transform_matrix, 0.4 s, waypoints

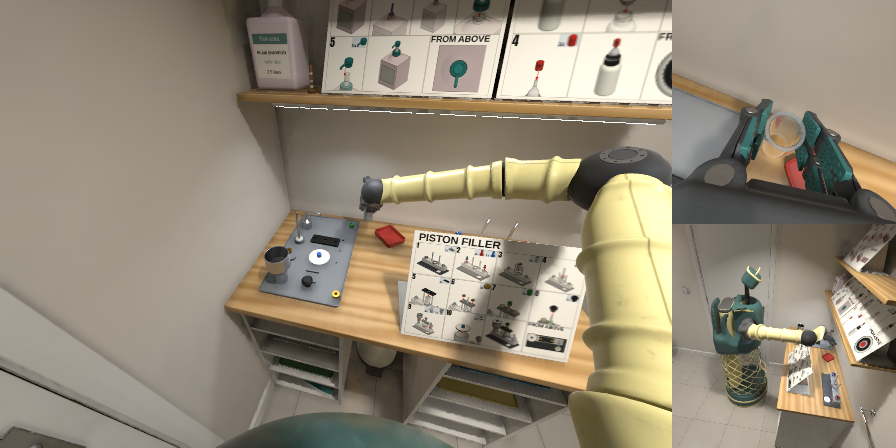R 932 -116 137, 74 -6 -67, -8 -100 0, 41. Base. Camera 137 2 642, 79 2 -61, 3 -100 0
matrix: 0.670 -0.078 0.738 0.932 -0.054 -0.997 -0.056 -0.116 0.741 -0.002 -0.672 0.137; gripper: 0.041
base: 0.000 0.000 0.000

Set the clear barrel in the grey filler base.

matrix: 0.618 -0.362 0.698 0.914 -0.241 -0.932 -0.270 -0.233 0.749 -0.001 -0.663 0.160; gripper: 0.031
base: 0.000 0.000 -0.001
